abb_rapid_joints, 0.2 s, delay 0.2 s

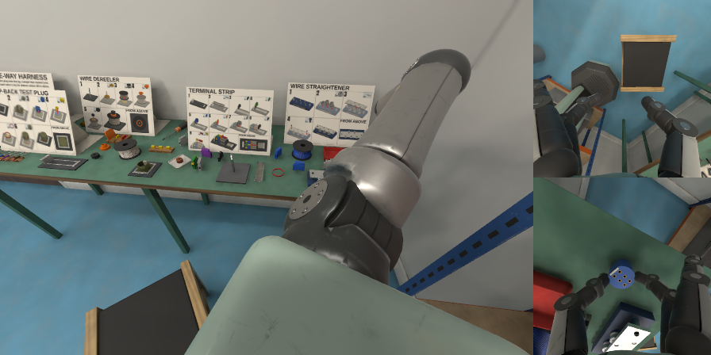R joints 35 116 -105 64 -31 45 -81, -6 -847 31, 0 0 -100, -78 63 0, 33, tips 0 -27 145, 23 90 139, 0 24 146, -23 90 139. L joints 138 30 -123 118 -66 33 -42, 454 149 214, 0 0 -100, 82 -57 0, 57, tips 0 38 145, 23 -102 130, 0 -36 146, -23 -99 133. Torso joints 655. Base. Head -63 43. Camera 90 -76 587, 33 -64 -69, -89 -46 0
T_ROB_R: MoveAbsJ [35.1,116.4,-104.7,64.0,-31.3,44.6,-81.4], vmax, fine, tool0;
T_ROB_R: g_MoveTo 33.0;
T_ROB_R: Set_thumb [0.0,-26.8,144.7];
T_ROB_R: Set_index [23.0,90.5,139.0];
T_ROB_R: Set_middle [0.0,24.0,146.2];
T_ROB_R: Set_ring [-23.0,90.5,139.0];
T_ROB_L: MoveAbsJ [138.2,30.4,-122.8,118.5,-65.7,32.9,-41.6], vmax, fine, tool0;
T_ROB_L: g_MoveTo 56.5;
T_ROB_L: Set_thumb [0.0,38.1,144.5];
T_ROB_L: Set_index [23.0,-102.2,129.6];
T_ROB_L: Set_middle [0.0,-36.1,146.2];
T_ROB_L: Set_ring [-23.0,-98.7,132.6];
Set_torso [655.4];
Set_base [0.0,0.0,0.0];
Set_head [-62.7,43.3];

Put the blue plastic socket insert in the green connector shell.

T_ROB_R: MoveAbsJ [30.4,120.4,-98.9,67.2,-33.6,45.8,-81.7], vmax, fine, tool0;
T_ROB_R: g_MoveTo 18.1;
T_ROB_R: Set_thumb [0.0,-13.6,141.0];
T_ROB_R: Set_index [23.0,87.2,140.9];
T_ROB_R: Set_middle [0.0,4.7,140.2];
T_ROB_R: Set_ring [-23.0,87.2,140.9];
T_ROB_L: MoveAbsJ [138.1,30.5,-122.9,118.5,-65.7,32.8,-41.7], vmax, fine, tool0;
T_ROB_L: g_MoveTo 57.2;
T_ROB_L: Set_thumb [0.0,38.6,144.4];
T_ROB_L: Set_index [23.0,-102.2,129.7];
T_ROB_L: Set_middle [0.0,-36.5,146.3];
T_ROB_L: Set_ring [-23.0,-102.8,128.6];
Set_base [0.1,0.2,0.0];
